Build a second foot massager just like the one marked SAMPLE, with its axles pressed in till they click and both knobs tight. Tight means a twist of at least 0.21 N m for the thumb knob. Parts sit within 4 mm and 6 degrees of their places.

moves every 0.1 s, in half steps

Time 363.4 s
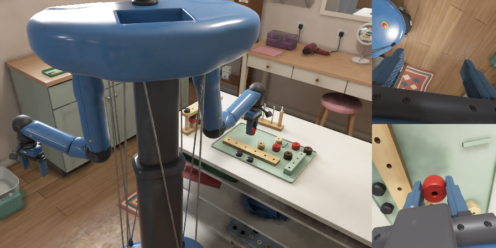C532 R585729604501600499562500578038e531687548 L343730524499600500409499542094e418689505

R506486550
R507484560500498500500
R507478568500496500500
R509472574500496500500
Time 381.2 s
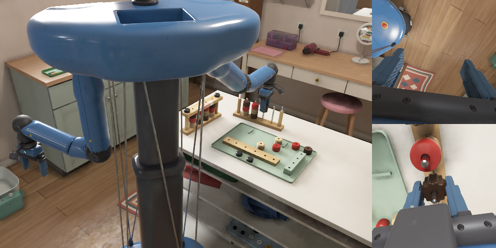C532 R611724652501600499558500582038e561654590 L343730524499600500409499542094e418689505

R498530500
R498528500
R498522500
R498514500
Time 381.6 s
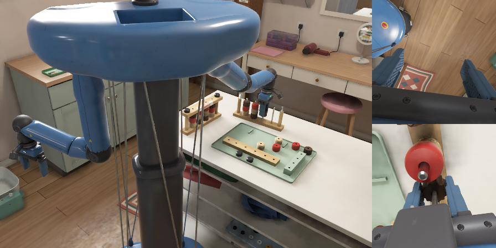C532 R611730652501600499558500582038e562653591 L343730524499600500409499542094e418689505

hold
hold
hold
R498500500500498500516
hold
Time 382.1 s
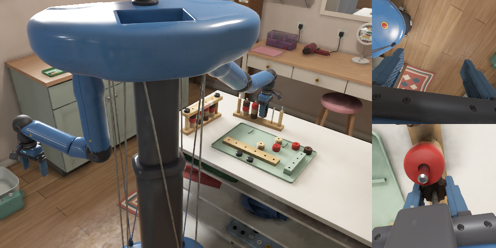C532 R611731652501600499557500582038e562653591 L343730524499600500409499542094e418689505

hold
hold
hold
hold
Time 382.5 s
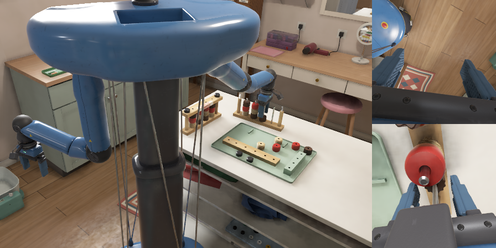C532 R610731652501600499557500582054e562653591 L343730524499600500409499542094e418689505

hold
hold
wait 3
R502492500
R502482500
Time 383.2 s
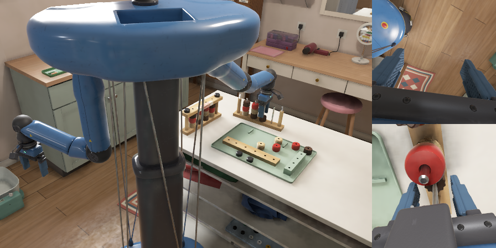C532 R610730652501600499557500582054e562653591 L343730524499600500409499542094e418689505

R500466500
R498454502
R498444502
R498440498
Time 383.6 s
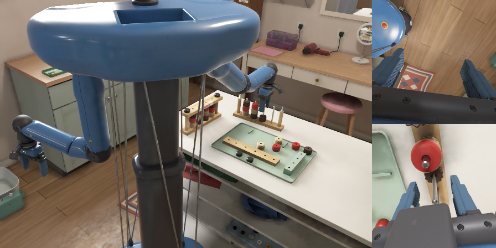C532 R610721653501600500557500582054e561655590 L343730524499600500409499542094e418689505

R498448494
R497462488
R489476477
R479486467
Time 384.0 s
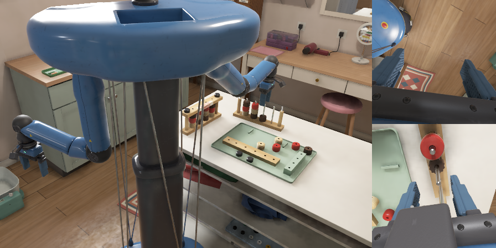C532 R609712650501600500557500582054e559659587 L343730524499600500409499542094e418689505

R476496455
R478504447
R487514441
R497522438
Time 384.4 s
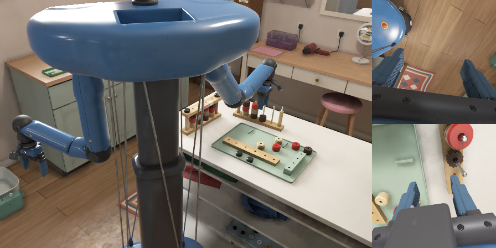C532 R605712639501600500557499582054e554669578 L342730524499600500409499542094e418689505

R511530436500502502500
R525534439
R531534435498502500500
R531536431
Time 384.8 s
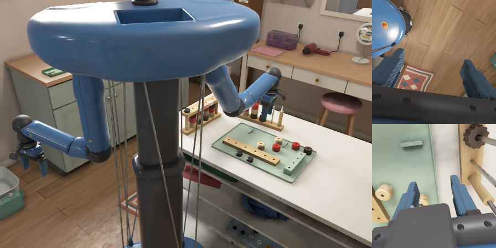C532 R609719624500600499558500581054e553674569 L343730524499600500409499542094e418689505

R535538431
R537540432
R535536433500502500500
R533530441
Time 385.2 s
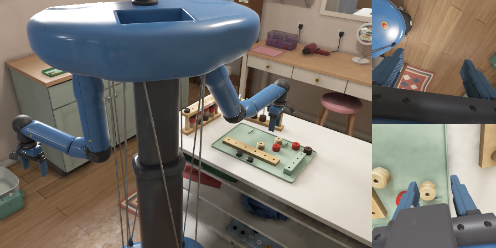C532 R617728609500600499559500581054e553677561 L343730524499600500409499542094e418689505

R526524453
R516520465
R509514476
R505508486
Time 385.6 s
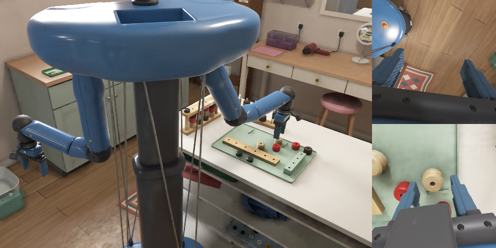C532 R621733601500600499559500581054e554678558 L343730524499600500409499542094e418689505

R502502494
hold
R500500500
R500500500
R500500500
R500504500
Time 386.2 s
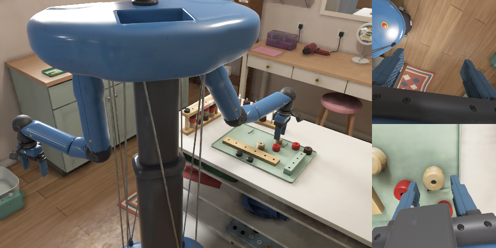C532 R621733600501600499559500581054e553678557 L343730524499600500409499542094e418689505

R500508500
R498516500
R498522500
R498524498
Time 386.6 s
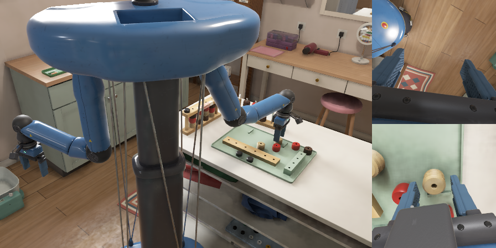C532 R621737600500600499559500581054e553678557 L343730524499600500409499542094e418689505

R498522500
R500518500
R502512500
hold
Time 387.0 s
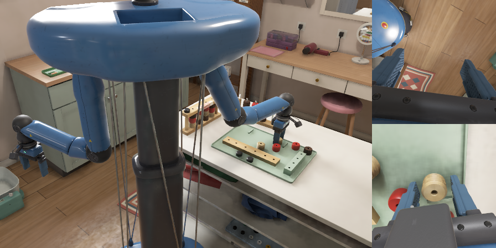C532 R621741600500600499559500581054e553678557 L343730524499600500409499542094e418689505

hold
hold
R500500500500502500460
R500500500500502500460
R500498500500500500460
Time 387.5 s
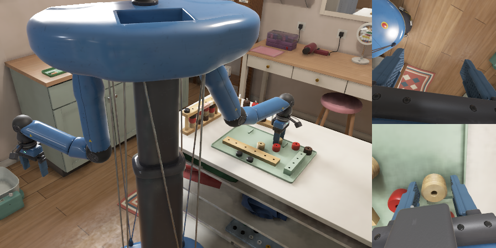C532 R621741600501600499560500580054e553678557 L343730524499600500409499542094e418689505

hold
R500500500500500500460
R500500500500500500462
hold
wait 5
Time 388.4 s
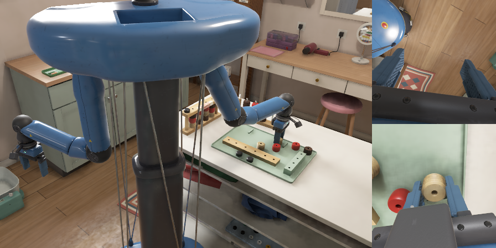C532 R621741600501600499559500580038e553678557 L343730524499600500409499542094e418689505

R500494500
R500484500
R500472500
R500462500
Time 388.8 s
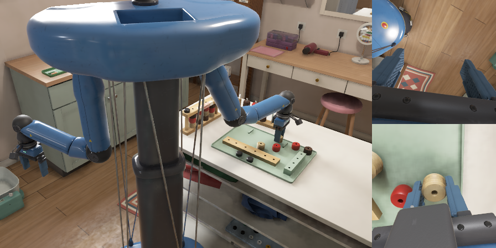C532 R621736600501600499559500580038e553678557 L343730524499600500409499542094e418689505

R498458502
R496460506
R493470514
R491480524
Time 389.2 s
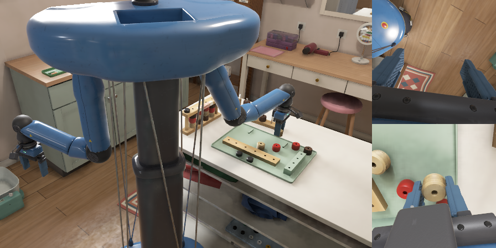C532 R620729602501600499559500580038e553678558 L343730524499600500409499542094e418689505

R484484535500498500500
R476484545
R470480555
R467474563
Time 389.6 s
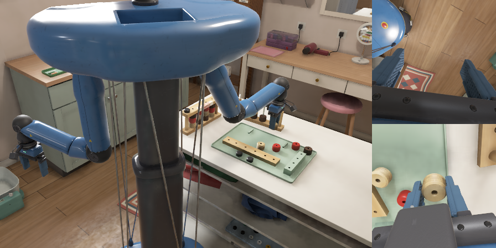C532 R614725613501600499559500581038e553677563 L343730524499600500409499542094e418689505

R469468565
R471466565500498500500
R469464563
R469464561
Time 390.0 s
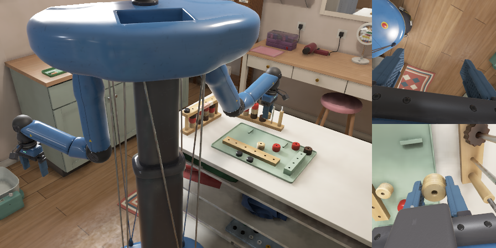C532 R608717627501600499558500581038e553673570 L343730524499600500409499542094e418689505

R472464555
R476464547502498502500
R482468537
R489476532
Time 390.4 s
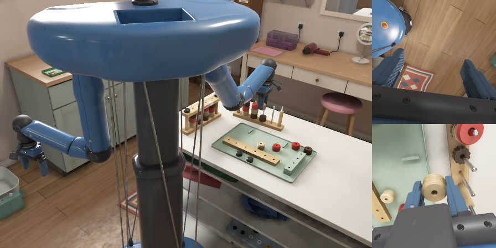C532 R603710637500600500557500582038e553670577 L343730524499600500409499542094e418689505

R499484530
R507492528
R515498529
R519502529
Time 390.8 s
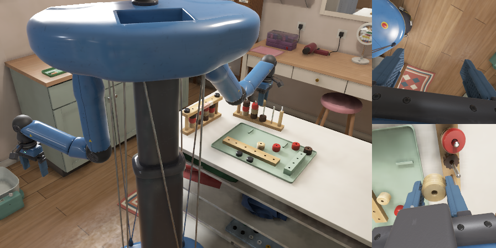C532 R605709644500600499557501582038e555665582 L343730524499600500409499542094e418689505

R521504531500500498500
R523502533
R523500531
R519500525
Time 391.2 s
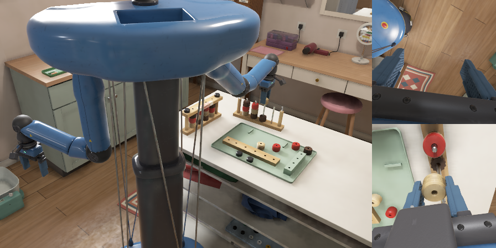C532 R610709651501600499557500582038e560658588 L343730524499600500409499542094e418689505

R511500517
R508500508
R504500504
hold
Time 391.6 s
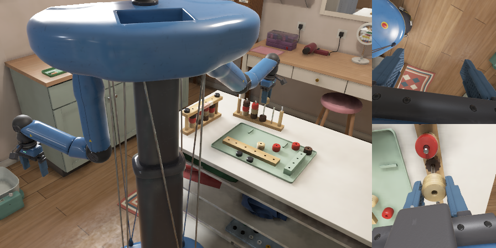C532 R611710653501600499557500582038e561655590 L343730524499600500409499542094e418689505

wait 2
R498498498
R496500496
hold
R498504498
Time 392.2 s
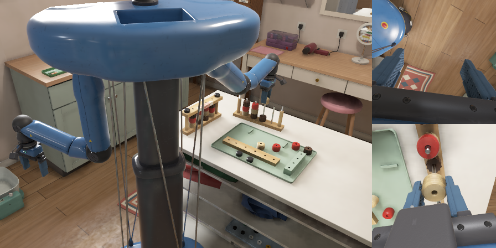C532 R611710652501600499557500582038e561656590 L343730524499600500409499542094e418689505

R500504500
R500506500
R500508500
R500510498
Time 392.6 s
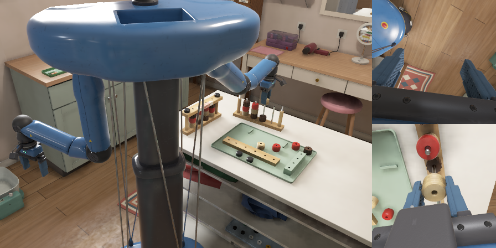C532 R611711652501600499557500582038e561656590 L343730524499600500409499542094e418689505

R500508498
R500506500
R500504500
hold
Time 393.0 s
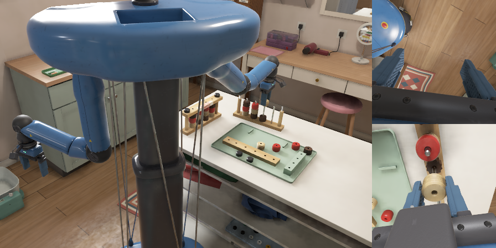C532 R611713652501600499557500582038e561656590 L343730524499600500409499542094e418689505

hold
R500504500
R500510500
R500518498
R500526498
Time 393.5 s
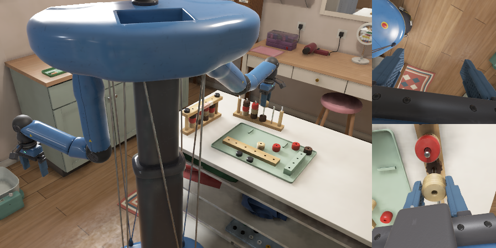C532 R611715652501600499557500582038e561656589 L343730524499600500409499542094e418689505

R500532498
R500534498
R500534500
R498534500
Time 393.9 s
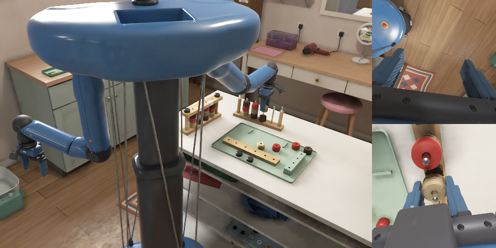C532 R611723652501600499557500582038e561655590 L343730524499600500409499542094e418689505

R498532500
R500528500
R500520500
R500512500
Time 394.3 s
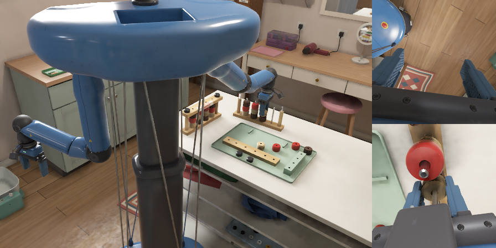C532 R611729652501600499557500582038e562654591 L343730524499600500409499542094e418689505

hold
R500500500
hold
hold
R500500500500500500516
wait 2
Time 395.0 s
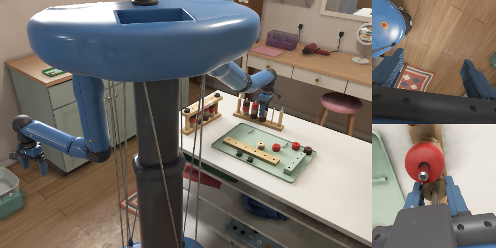C532 R611730652501600499557500582038e562653591 L343730524499600500409499542094e418689505

hold
hold
hold
hold
hold
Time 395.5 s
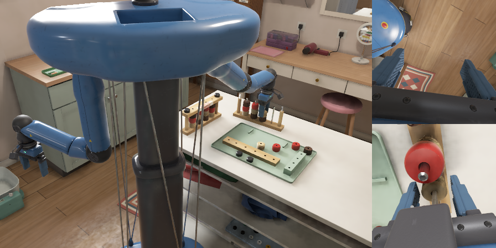C532 R611730652501600499557500582054e562653591 L343730524499600500409499542094e418689505

R500492500
R500482500
R500468500
R500456500
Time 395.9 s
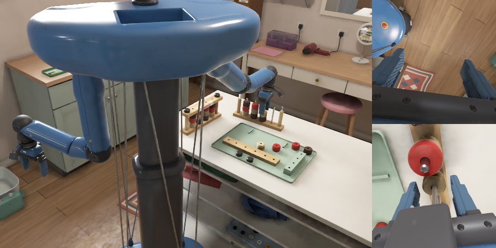C532 R611725652501600500557500582054e561655590 L343730524499600500409499542094e418689505

R500448500
R498444500
R496450498
R492460494
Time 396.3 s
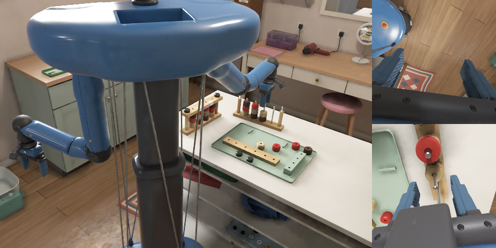C532 R610713652501600500557500582054e560656589 L343730524499600500409499542094e418689505

R487472483
R481486473
R478498461
R478506451
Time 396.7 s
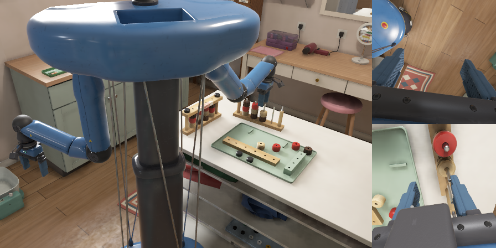C532 R606711645501600500557500582054e557663584 L343730524499600500409499542094e418689505

R482512447
R486514445
R496518444500498502500
R507524442
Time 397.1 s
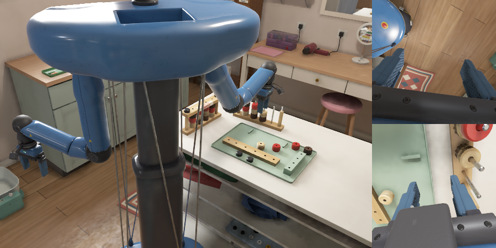C532 R604715633501600500557500582054e552671575 L343730524499600500409499542094e418689505

R511530436498496500500
R511532430
R515534425500498500500
R517532423500498500500
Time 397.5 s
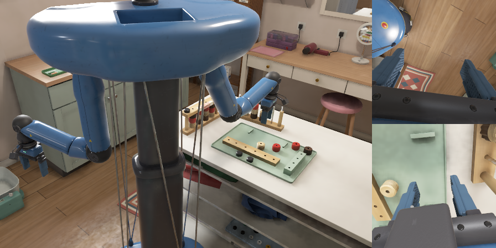C532 R607722617501600500555500584054e549677565 L343730524499600500409499542094e418689505

R517530423500496500500
R517528425
R519524427498498500500
R519520427498496500500
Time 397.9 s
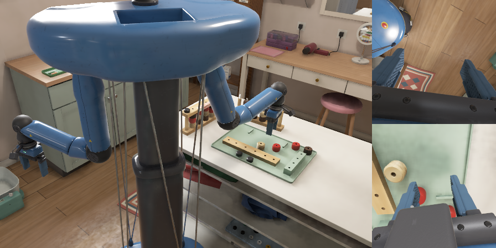C532 R611728600500600499553500585054e547681556 L343730524499600500409499542094e418689505

R519518433
R517516441
R512514450500498500500
R510514460
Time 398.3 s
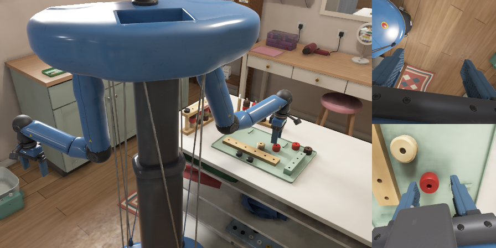C532 R614731588500600500551500586054e545683550 L343730524499600500409499542094e418689505

R507512474
R505508484
hold
hold
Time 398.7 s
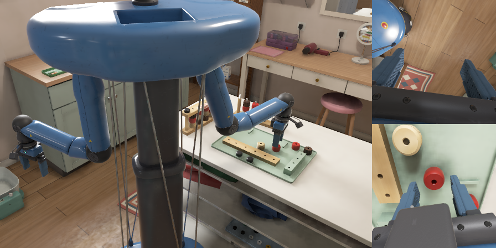C532 R615733585500600500551500586054e544684548 L343730524499600500409499542094e418689505

hold
hold
R500504500
R500510500
R500516502
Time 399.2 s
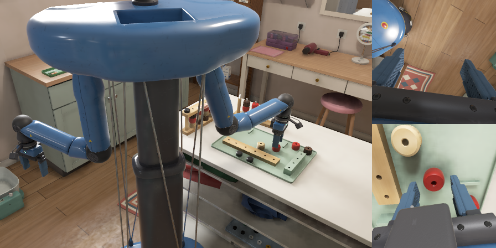C532 R615734585500600499551500586054e544684548 L343730524499600500409499542094e418689505

R500522502
R500526500
R498526498
R500520500
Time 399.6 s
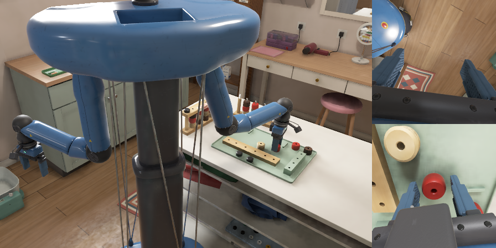C532 R615740585500600499551500586054e544684548 L343730524499600500409499542094e418689505

R500512500
hold
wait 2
R500500500500500500460
R500500500500500500460
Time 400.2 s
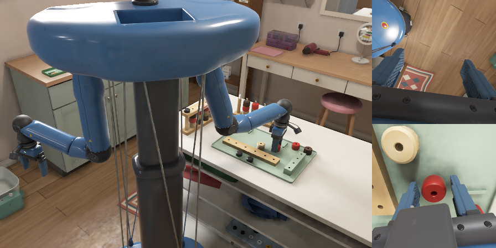C532 R615741585500600499551500586054e544684548 L343730524499600500409499542094e418689505

R500500500500500500460
R500500500500500500460
R500500500500500500490
R500500500500500500490
R500500500500500500490
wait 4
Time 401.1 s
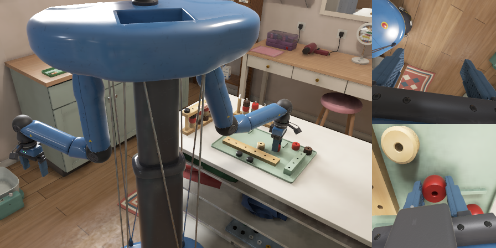C532 R615741585500600499551500586037e544684548 L343730524499600500409499542094e418689505

R500492500
R500484500
R500472498
R500460500
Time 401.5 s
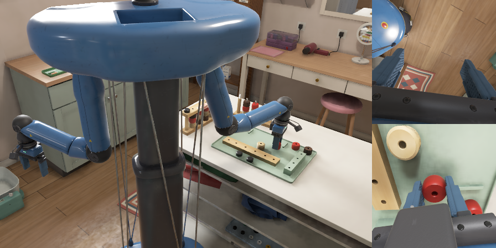C532 R615736585501600500551500586037e544684548 L343730524499600500409499542094e418689505

R500458502
R498462508
R495472518
R491482528
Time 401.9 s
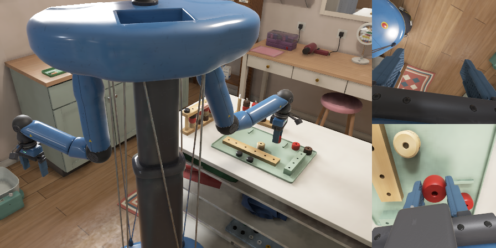C532 R614729588501600499551500586037e545683549 L343730524499600500409499542094e418689505

R488486540500502500500
R486488551
R485488565500502500500
R485486575500504500500
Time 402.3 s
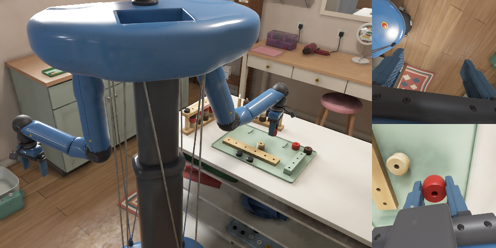C532 R611726600501600499553500585037e546682554 L343730524499600500409499542094e418689505

R482484579
R480482579502502500500
R479478577502504500500
R477472573
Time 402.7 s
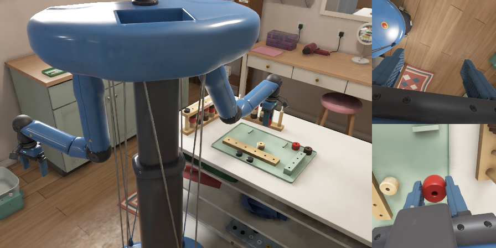C532 R607722618501600499555500583037e549678563 L343730524499600500409499542094e418689505

R479464567500502500500
R481458563500502500500
R483456559
R486460555500502500500
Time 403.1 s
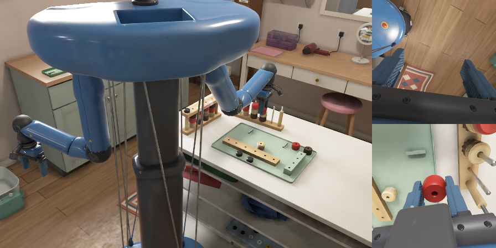C532 R603713632501600499556500583037e551673572 L343730524499600500409499542094e418689505

R492468548
R496476540502502500500
R502484534
R509490530
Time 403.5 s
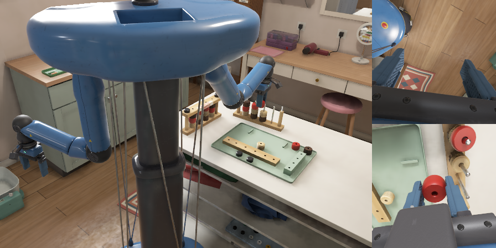C532 R602709640501600499557500582037e553668579 L343730524499600500409499542094e418689505

R517496529
R523502529500500500500
R525504533
R522502535
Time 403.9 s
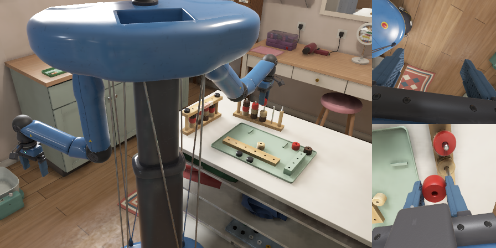C532 R607709647501600499557500582037e557662585 L343730524499600500409499542094e418689505

R521502531
R517500523
R511500515
R508500508
